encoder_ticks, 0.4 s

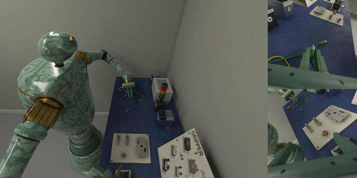R joints -34 61 26 115 -80 76 -86, 318 -323 127, 24 83 -50, 88 -40 -24, 110. L joints 47 70 -74 103 -51 41 -103, 417 221 70, 22 -84 -50, -97 -24 -2, 13. Torso joints 377. Base. Camera 418 -552 835, 2 75 -66, 100 0 3
1656,2737,2344,3357,1140,2915,1065,110,2584,2844,1207,3223,1463,2512,876,13,377,0,0,2048

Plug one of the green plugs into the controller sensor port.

1656,2737,2344,3357,1140,2914,1065,110,2467,2899,1278,3289,1625,2284,912,0,377,0,0,2048
